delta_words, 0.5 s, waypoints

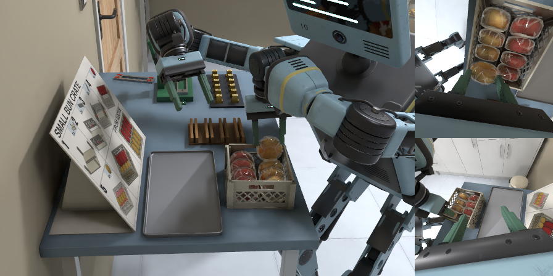R -28 538 1084, 36 67 -65, -87 0 -49, 75. L 165 648 1090, 9 100 -1, -100 9 -1, 54. Base. Camera 756, 1 51 86, 100 -1 0

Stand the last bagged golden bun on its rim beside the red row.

R right 0 tipaway 1 L right 1 down 33 tipaway 0 close 3 B500500500
